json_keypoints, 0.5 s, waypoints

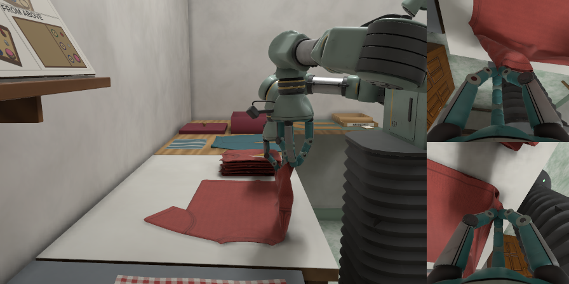R 416 -99 65, -11 1 -99, -98 19 11, 1, tips 0 -9 148, 6 5 148, -7 6 148. L 419 200 164, -5 1 -100, 64 -77 -4, 0, tips 0 9 148, 5 -5 149, -5 -5 148. Base. Camera 534 1020 368, 8 -98 -20, -100 -8 -2
{"right": {"points": [429.0, -100.9, 184.6, 426.5, -101.4, 64.2, 406.2, -97.4, 66.4], "thumb": [0.0, -8.7, 148.3], "index": [5.7, 4.9, 147.9], "middle": [-6.9, 5.7, 148.3]}, "left": {"points": [425.6, 198.6, 284.1, 425.5, 191.9, 163.9, 412.7, 207.2, 164.7], "thumb": [0.0, 8.7, 148.2], "index": [5.4, -4.7, 148.8], "middle": [-5.2, -5.1, 148.5]}, "base": [0.0, 0.0, 0.000]}

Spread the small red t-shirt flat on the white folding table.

{"right": {"points": [451.5, -102.7, 181.4, 449.5, -103.2, 58.5, 398.3, -97.6, 70.7], "thumb": [0.0, 18.5, 130.5], "index": [-23.9, -14.2, 122.1], "middle": [23.1, -13.8, 121.8]}, "left": {"points": [457.7, 196.5, 278.8, 464.7, 180.8, 156.9, 421.6, 215.1, 162.6], "thumb": [0.0, -18.3, 131.4], "index": [-26.1, 14.8, 120.9], "middle": [25.1, 14.4, 121.8]}, "base": [-0.1, 0.0, 0.000]}
